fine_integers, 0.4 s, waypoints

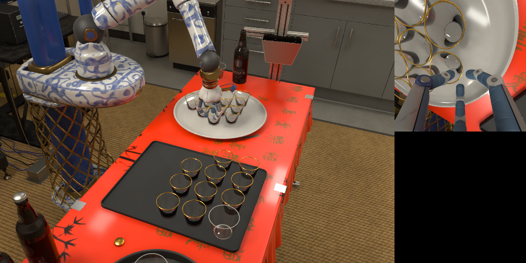R 506 118 76, -1 19 -98, 2 -98 -19, 26, tips 0 -20 147, 18 10 147, -18 10 147. Base. Camera 913 -1038 865, -30 75 -58, 92 38 1
50596,11782,7629,-29527,-332,65,2569,0,-2049,14715,1838,1044,14708,-1815,1040,14693,0,0,0

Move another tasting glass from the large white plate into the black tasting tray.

50653,12126,6235,-29553,-350,-60,745,0,-1048,14621,945,574,14620,-1022,570,14606,-13,30,0
